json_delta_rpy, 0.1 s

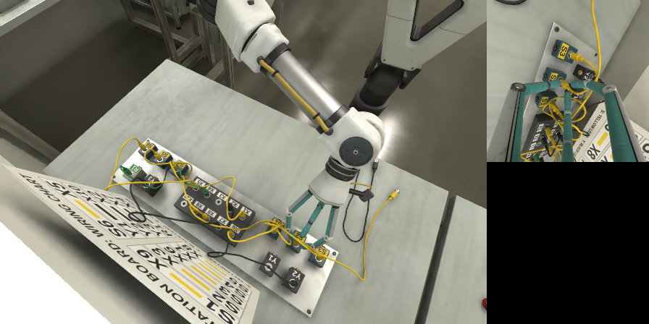R 626 -69 79, 58 -2 -82, 80 -20 57, 22, tips 0 -22 200, 13 7 200, -13 7 200. Base. Camera 771 -139 688, -40 -22 -89, -46 89 -2

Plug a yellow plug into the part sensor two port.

{"arm": {"position": {"x": -9.3, "y": 5.7, "z": 14.9}}}
